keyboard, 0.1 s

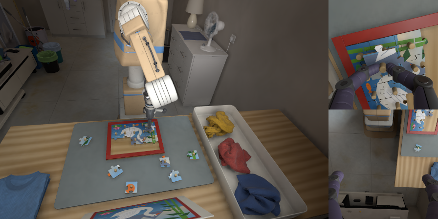R -390 189 858, 0 100 0, 19 0 -98, 126, tips 0 -74 146, 0 74 147. L -13 728 648, 0 100 0, 1 0 -100, 7, tips 0 11 146, 0 -12 146. Base. Camera 805, 7 68 73, 100 -10 0

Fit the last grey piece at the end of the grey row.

L> a6 s4 q4 x7
